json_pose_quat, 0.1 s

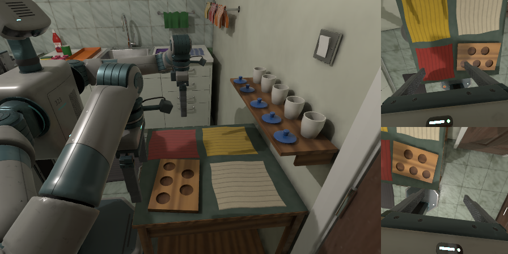R 417 -316 1033, 0 0 -100, 0 -100 0, 128. L 549 107 1013, 0 0 -100, 0 -100 0, 128. Base. Camera 525 -715 1437, 6 84 -54, 100 -8 -2
{"right": {"position": [0.417, -0.316, 1.033], "rotation": [0.001, -1.000, 0.000, 0.001], "gripper": 0.128}, "left": {"position": [0.549, 0.107, 1.013], "rotation": [0.001, -1.000, 0.000, 0.001], "gripper": 0.128}, "base": [0.000, 0.000, 0.000]}

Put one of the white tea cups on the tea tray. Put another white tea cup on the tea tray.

{"right": {"position": [0.416, -0.315, 1.061]}, "left": {"position": [0.549, 0.107, 1.041], "rotation": [0.001, -1.000, 0.000, 0.000]}}
